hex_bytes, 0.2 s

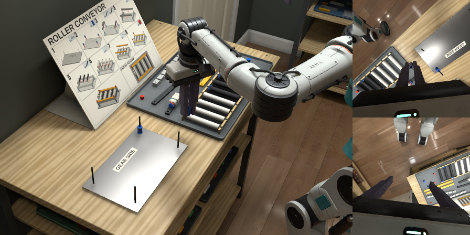R 446 629 1385, 0 100 0, -86 0 -51, 128. L 68 814 999, 1 100 1, -86 1 -51, 15. Base. Camera 1732, 3 64 76, 100 -4 0

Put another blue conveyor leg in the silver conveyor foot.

8008008008008008000009029B67FE800800800FFF800800800
